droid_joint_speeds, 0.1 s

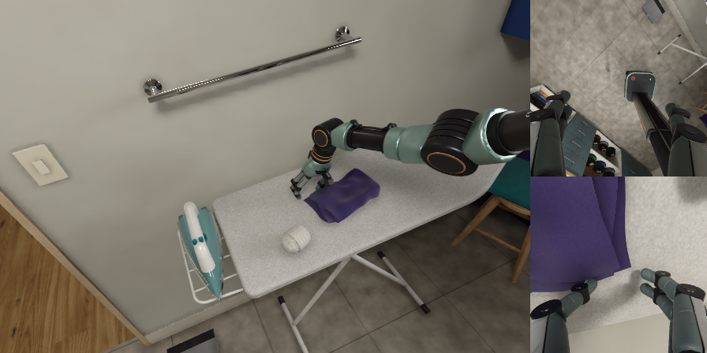R joints 33 28 36 33 -60 -73, 577 -513 905, 26 2 -97, 66 72 20, 60, tips 0 -39 145, 12 38 147, -12 38 147. L joints 13 121 139 -60 77 -48, 314 326 1340, 0 0 -100, 0 -100 0, 126, tips 0 75 145, 12 -74 147, -12 -74 147. Torso joints 919. Camera 352 158 1635, 36 -64 -68, -92 -39 -11

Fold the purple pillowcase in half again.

[0.06, -0.04, -0.06, -0.05, 0.02, 0.01, 0.52, 0.000, 0.000, 0.000, 0.000, 0.000, 0.000, 0.000, 0.000, 0.000, 0.00, -0.02, 0.00, -0.01, 0.02, 0.00, 0.00, 0.000, 0.000, 0.000, 0.000, 0.000, 0.000, 0.000, 0.000, 0.000, 0.000]
